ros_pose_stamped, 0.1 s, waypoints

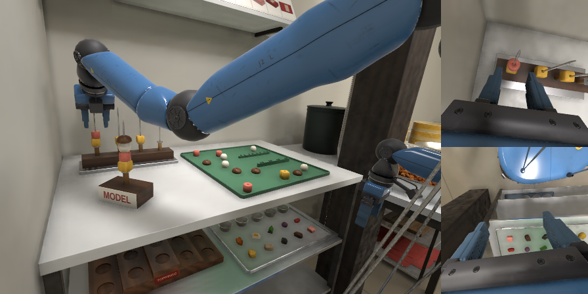R 192 -224 756, 7 0 -100, 0 100 0, 94. L 773 431 1000, 57 -7 -82, -13 -99 0, 42. Camera -2 560 1129, 75 -61 -26, -62 -78 6
right_pose: {position: {x: 0.1919, y: -0.2241, z: 0.7564}, orientation: {x: -0.001, y: 0.999, z: 0.000, w: 0.036}}
right_gripper: {position: 0.0940}
left_pose: {position: {x: 0.7731, y: 0.4314, z: 0.9998}, orientation: {x: 0.951, y: -0.061, z: 0.302, w: 0.018}}
left_gripper: {position: 0.0418}

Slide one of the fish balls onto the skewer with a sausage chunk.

right_pose: {position: {x: 0.1916, y: -0.2245, z: 0.7570}, orientation: {x: -0.001, y: 0.999, z: 0.000, w: 0.039}}
left_pose: {position: {x: 0.7465, y: 0.3878, z: 1.0092}, orientation: {x: 0.951, y: -0.062, z: 0.301, w: 0.019}}
